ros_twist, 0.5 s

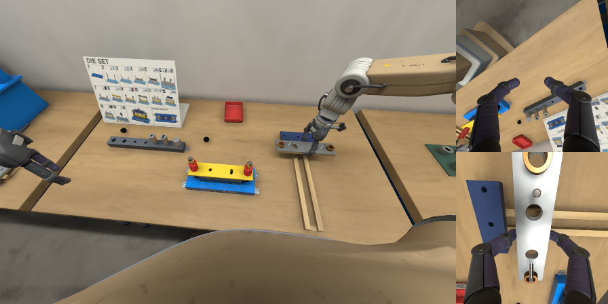R 408 -389 74, 0 0 -100, -97 24 0, 49, tips 0 -32 146, 0 34 146. L 327 398 236, 0 0 -100, 70 71 0, 42, tips 0 29 146, 0 -29 147. Base. Head -9 56. Camera 91 -12 596, 54 -8 -83, -15 -99 0

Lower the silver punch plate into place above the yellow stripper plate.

right_twist: {linear: {x: -0.024, y: 0.139, z: 0.157}, angular: {x: 0.00, y: 0.00, z: 0.00}}
right_gripper: {position: 0.034}
right_thumb: {thumb_x: 0.000, thumb_y: 0.000, thumb_z: 0.000}
right_index: {index_x: 0.000, index_y: 0.000, index_z: 0.000}
left_twist: {linear: {x: 0.000, y: 0.000, z: 0.000}, angular: {x: 0.00, y: 0.00, z: 0.00}}
left_gripper: {position: 0.042}
left_thumb: {thumb_x: 0.000, thumb_y: 0.000, thumb_z: 0.000}
left_index: {index_x: 0.000, index_y: 0.000, index_z: 0.000}
cmd_vel: {linear: {x: 0.000, y: 0.000}, angular: {z: 0.000}}
head: {pan: 0.00, tilt: 0.00}
